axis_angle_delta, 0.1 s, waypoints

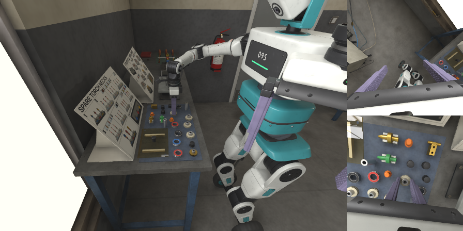R 431 -232 24, 0 0 -100, -7 -100 0, 35. L 306 378 323, 0 0 -100, 76 -65 0, 128. Base. Camera 532 523 542, -11 -80 -59, -99 13 1

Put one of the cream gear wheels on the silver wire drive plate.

right position: 0.0 0.0 0.0; rotation: 0.03 -0.03 1.00 0.5; gripper: 2.9
left position: 0.0 -0.1 0.0; rotation: 0.37 -0.12 -0.92 0.1
base: 0.0 0.0 0.0
